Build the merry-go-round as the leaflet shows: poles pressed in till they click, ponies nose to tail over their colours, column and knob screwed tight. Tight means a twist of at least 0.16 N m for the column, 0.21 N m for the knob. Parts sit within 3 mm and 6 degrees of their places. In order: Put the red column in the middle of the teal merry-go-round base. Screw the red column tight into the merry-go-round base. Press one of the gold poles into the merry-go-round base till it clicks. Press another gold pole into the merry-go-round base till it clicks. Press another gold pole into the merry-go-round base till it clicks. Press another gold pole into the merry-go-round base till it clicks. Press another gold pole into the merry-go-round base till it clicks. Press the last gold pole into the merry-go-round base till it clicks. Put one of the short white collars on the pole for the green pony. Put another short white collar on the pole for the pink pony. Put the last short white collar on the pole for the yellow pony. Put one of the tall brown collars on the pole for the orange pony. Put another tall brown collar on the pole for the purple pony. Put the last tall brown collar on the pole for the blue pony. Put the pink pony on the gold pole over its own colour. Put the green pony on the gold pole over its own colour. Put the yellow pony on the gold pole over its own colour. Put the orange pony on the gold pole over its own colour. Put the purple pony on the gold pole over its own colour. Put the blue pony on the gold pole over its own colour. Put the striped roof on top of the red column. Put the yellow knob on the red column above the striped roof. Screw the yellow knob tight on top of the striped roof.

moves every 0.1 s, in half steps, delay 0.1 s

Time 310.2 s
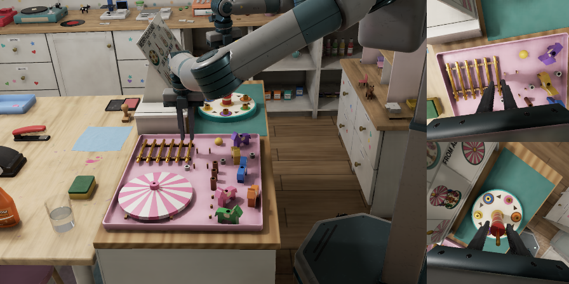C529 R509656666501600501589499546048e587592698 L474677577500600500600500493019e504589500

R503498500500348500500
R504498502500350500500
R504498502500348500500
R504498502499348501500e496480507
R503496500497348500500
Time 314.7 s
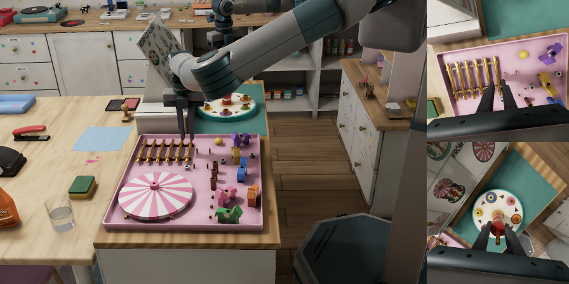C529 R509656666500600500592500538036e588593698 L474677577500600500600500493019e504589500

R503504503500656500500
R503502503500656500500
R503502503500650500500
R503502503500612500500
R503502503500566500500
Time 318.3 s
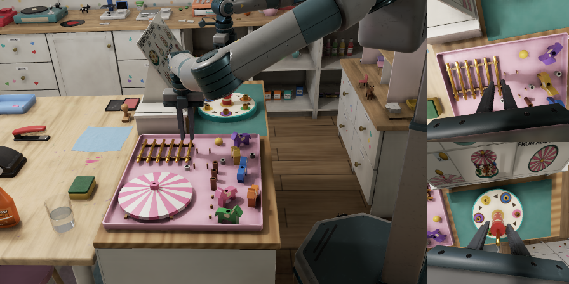C529 R509656666500600500522500598048e587586701 L474677577500600500600500493019e504589500

R503496500500348500500
R503496500500348500500
R504496502500348500500
R504498502499348499500e494486500
R504498502499348499500
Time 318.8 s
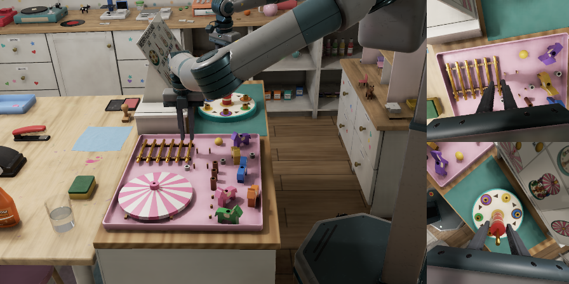C529 R509656666500600501425499566048e586580702 L474677577500600500600500493019e504589500

R504498502499348499500
R504498502500348500500
R504496502499348501500
R503496500500348500500
R503496500500348500500
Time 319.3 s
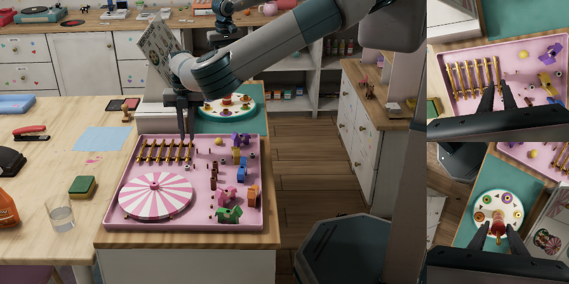C529 R509656666500600500406500466048e585577703 L474677577500600500600500493019e504589500

R503498500500348500500
R503498500500356500500
R501498501500396500500
R503498500500442500460
R503498500500476500460
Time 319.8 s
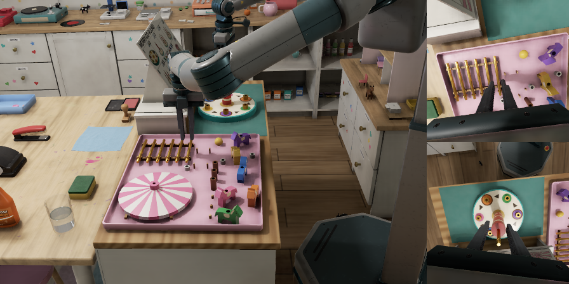C529 R509656666500600500477500403048e584573704 L474677577500600500600500493019e504589500

R504498502500492500463
hold
R503498503500508500500
R504500502500548500500
R504502502500594500500
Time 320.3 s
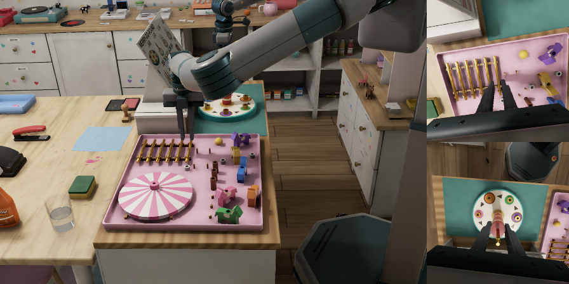C529 R509656666500600500487500401037e584573704 L474677577500600500600500493019e504589500

R504502502500628500500
R504502502500644500500
R504502502500650500500
R504502502500652500500
R504502502500652500500
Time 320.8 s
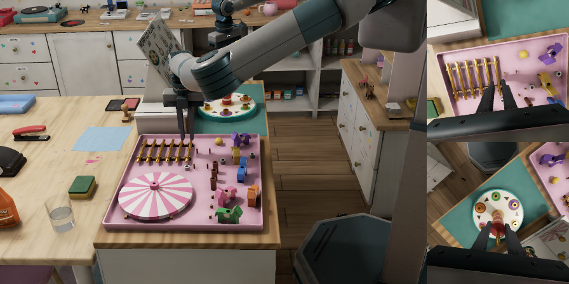C529 R509656666500600500419500441037e585575703 L474677577500600500600500493019e504589500

R504502502500654500500
R503502503500654500500e502528490
R503502503500654500500
R503502503500654500500
R503502503500652500500
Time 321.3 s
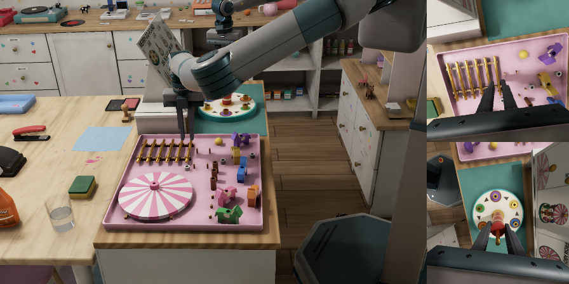C529 R509656666500600500409500542037e586580703 L474677577500600500600500493019e504589500

R503502500500652500500
R503502500500654500500
R503502500500654500500
R503502500500654500500
R503502500500652500500e503536483
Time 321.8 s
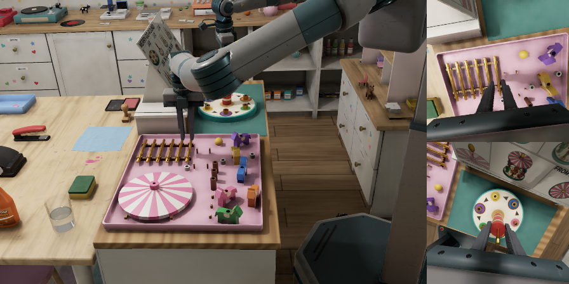C529 R509656666500600500493500600037e587584701 L474677577500600500600500493019e504589500

R504502502500652500500
R504502502500654500500
R504502502500654500500
R504502502500654500500
R504502502500654500500
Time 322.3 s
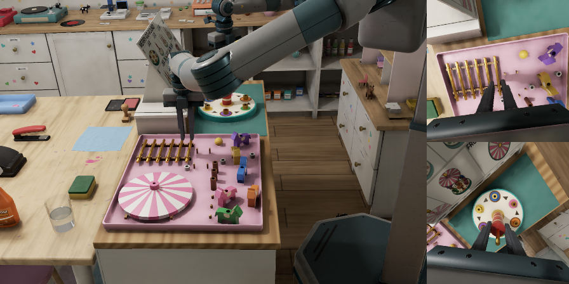C529 R509656666500600500584500554037e588591699 L474677577500600500600500493019e504589500

R504504502500654500500
R504504502500654500500
R504504502500652500500
R504504502500644500500
R504504502500606500500
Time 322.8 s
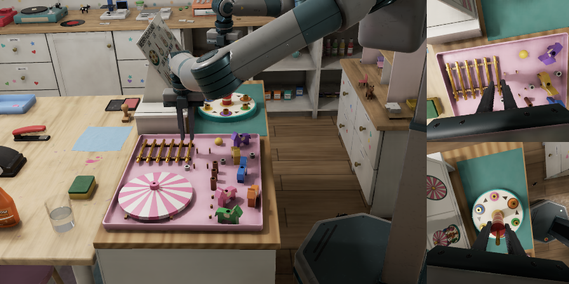C529 R509656666500600500593500462037e589598695 L474677577500600500600500493019e504589500

hold
R504504502500526500500
hold
hold
hold
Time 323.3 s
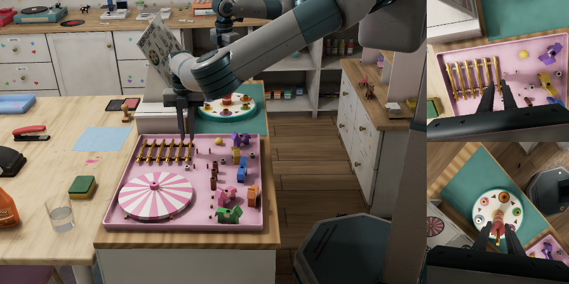C529 R509656666500600500558500419037e589601693 L474677577500600500600500493019e504589500

hold
R503498500
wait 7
R503498500500500500514
R503498500500500500511
hold
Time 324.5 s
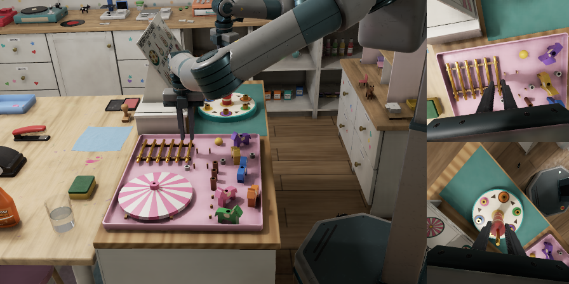C529 R509656666500600500557500418037e589601693 L474677577500600500600500493019e504589500

hold
R503498500500490500500
R504500502500448500500
R503502503500402500500
R503502503500370500500
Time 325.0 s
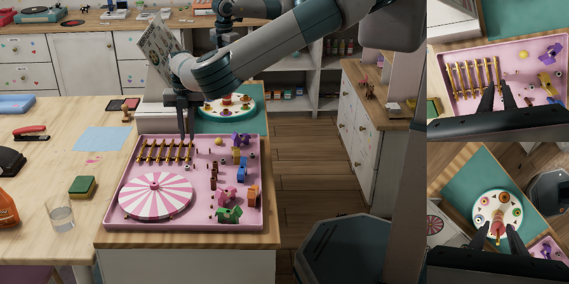C529 R509656666500600500560500420048e589600693 L474677577500600500600500493019e504589500

R503500503500356500500
R503498500499350501500
R503496500499348501500
R503496500500348500500
R503496500500348500500
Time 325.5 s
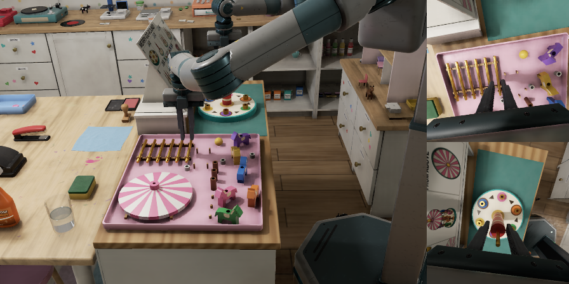C529 R509657666500600500600500509048e588593698 L474677577500600500600500493019e504589500

R503498500500348500500
R503496500499348499500
R503498500499348499500
R503496500500348500500
R503498500499348501500
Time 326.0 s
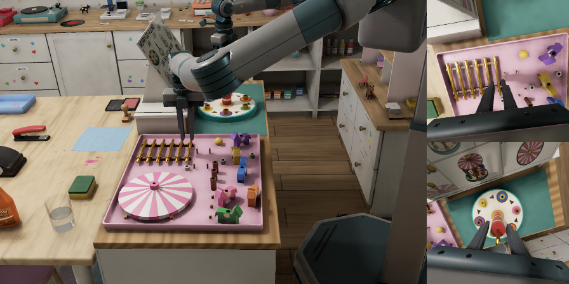C529 R509656666500600501540499592048e587586700 L474677577500600500600500493019e504589500

R503498500499348501500
R504500502499348499500
R504498502500348500500
R503498500500350500500
R504496499500348500500
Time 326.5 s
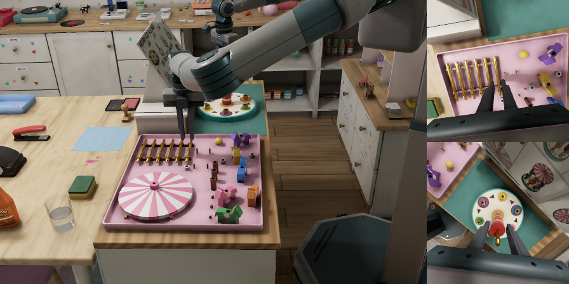C529 R509657666500600500439500579048e586581702 L474677577500600500600500493019e504589500

R503496500499348499500
R501496501499348499500
R503498500499348499500
R503496500499348501500
R504496502499348501500
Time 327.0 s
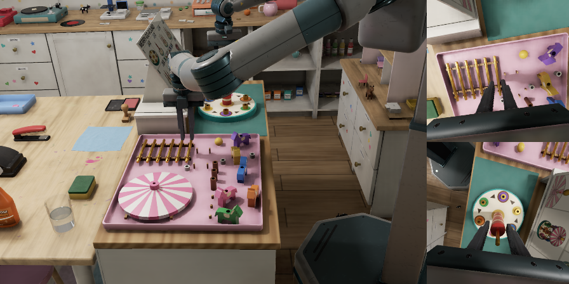C529 R509656666500600500401500485048e585576703 L474677577500600500600500493019e504589500

R504496502500348500500
R504496502500348500500
R503498500500360500500
R503498500500400500500
R503498500500444500460
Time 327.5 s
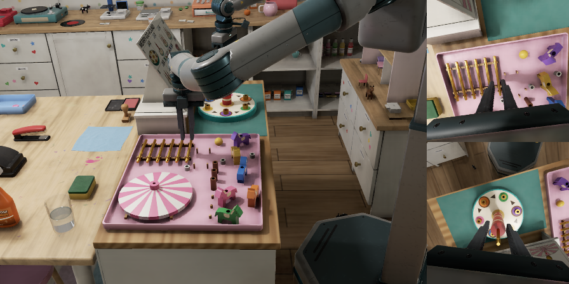C529 R509656666500600500464500407048e584573703 L474677577500600500600500493019e504589500

R503498500500478500460
R503498500500494500462
hold
R504498502500510500500
R504500502500552500500
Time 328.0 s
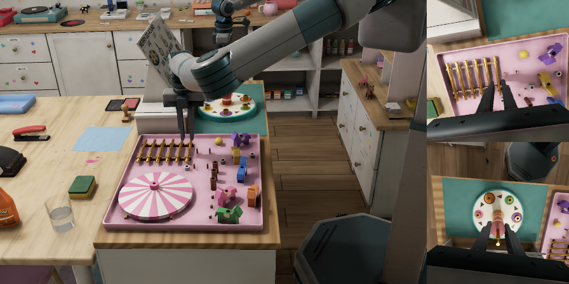C529 R509656666500600500488500401036e584572703 L474677577500600500600500493019e504589500

R504500502500598500500e500520494
R504500502500630500500
R504500502500644500500
R504500502500650500500
R504502502500652500500
